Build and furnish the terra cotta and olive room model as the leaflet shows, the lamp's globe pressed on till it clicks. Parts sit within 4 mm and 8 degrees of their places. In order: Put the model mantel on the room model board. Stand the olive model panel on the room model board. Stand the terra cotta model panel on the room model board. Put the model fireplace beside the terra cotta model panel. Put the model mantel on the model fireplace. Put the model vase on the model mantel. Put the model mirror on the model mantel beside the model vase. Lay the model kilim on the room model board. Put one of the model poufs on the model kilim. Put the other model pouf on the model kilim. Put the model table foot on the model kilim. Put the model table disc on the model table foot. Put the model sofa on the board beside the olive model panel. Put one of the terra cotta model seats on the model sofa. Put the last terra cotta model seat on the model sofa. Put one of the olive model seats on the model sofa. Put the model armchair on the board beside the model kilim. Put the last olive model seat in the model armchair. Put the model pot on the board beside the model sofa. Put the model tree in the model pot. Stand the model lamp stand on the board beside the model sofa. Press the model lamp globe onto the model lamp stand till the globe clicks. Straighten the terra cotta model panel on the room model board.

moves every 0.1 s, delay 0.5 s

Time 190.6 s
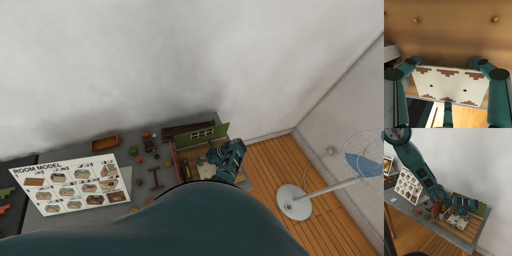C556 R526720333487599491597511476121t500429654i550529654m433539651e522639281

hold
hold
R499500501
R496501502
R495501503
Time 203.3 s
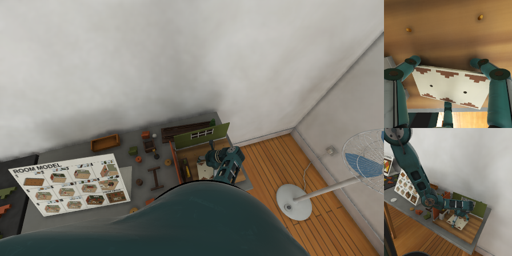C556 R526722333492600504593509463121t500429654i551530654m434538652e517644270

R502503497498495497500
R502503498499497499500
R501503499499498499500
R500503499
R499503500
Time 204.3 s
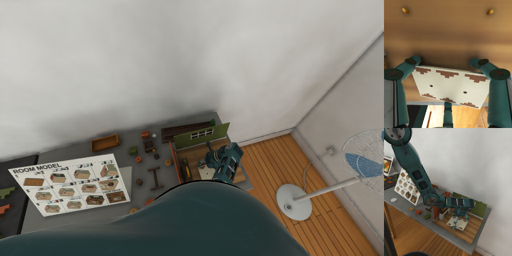C556 R528722330500600497597500477121t500429654i551530654m434538652e517643273

hold
hold
Rt500502501i499499501m516491503
Rt500496501i508504501m507496504
Rt500490499i518510499m497502502
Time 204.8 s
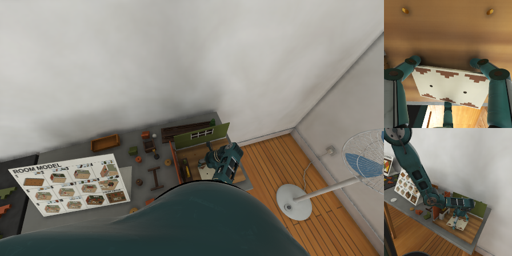C556 R528722330500600497597500477121t500429654i551530654m434538652e517643272

Rt500489498i520512497m493504500
Rt500489497i518510495m492504498
Rt500492498i509505498m495503499
Rt500496499i503502499
Rt500501500
Rt500502500
Rt500501500i499500500
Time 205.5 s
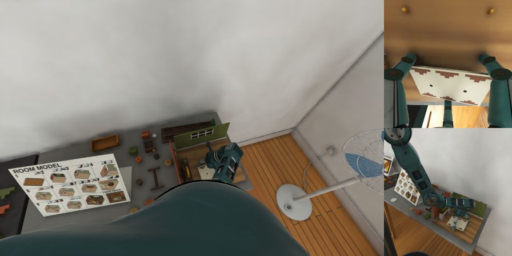C556 R528722330500600497597500477148t500417653i571541653m428542652e517643272

Rm501500500
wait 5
R499498499504500498500
R499496498508500495500
R498495496510500494500
R498494496512500493500
R498494497511500493500
R499494498509500494500
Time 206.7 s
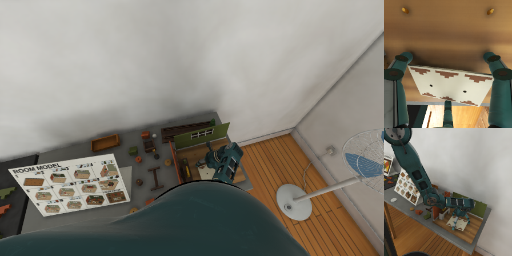C556 R528722330500600498597499477148t500415652i574543652m426543652e516644271

R500497499506500497500
hold
hold
hold
Rt500504501i496498501m503498501
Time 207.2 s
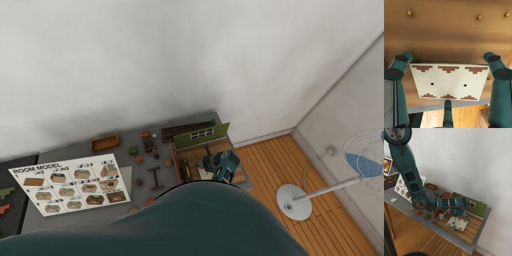C556 R528719330512598517597492476148t500415652i574543652m426543652e508648257

Rt500510501i491495501m508495501
R500501501t500513500i488493500m510494500
Rt500511500i490494500m509495500
Rt500507500i500500499m499501500
Rt500499501i498499501m503498501
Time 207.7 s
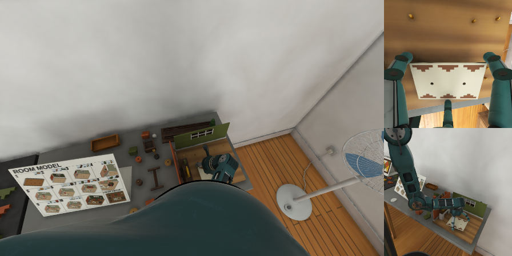C556 R528719329513597520597492476148t500415652i573542652m427542652e508648255

Rt500498502i492496502m511494503
Rt500501502i486492502m517490503
Rt500506502i486492502m517491503
Ri487492502
Rm516491503
